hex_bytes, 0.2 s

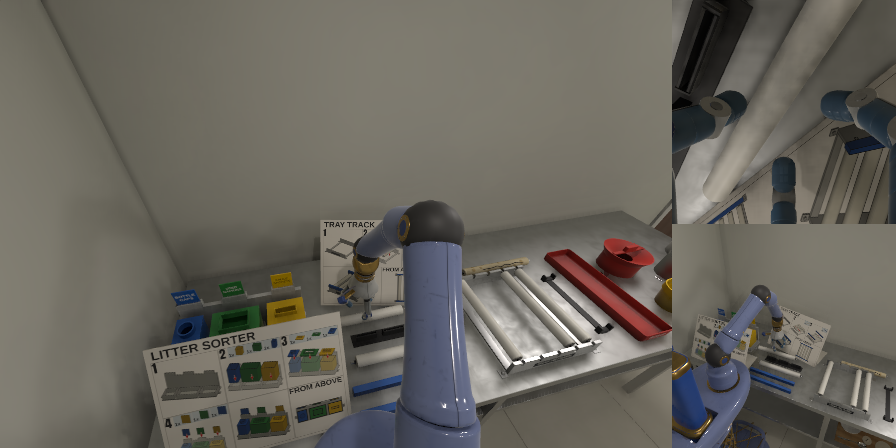R 81 760 547, -1 100 0, -24 0 97, 55, tips 0 -36 146, 31 18 146, -31 18 146. Base. Camera 827, 0 61 79, 100 0 0

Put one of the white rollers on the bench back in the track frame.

7F27FE84A8008008009C0800800800800800800800800800800800800
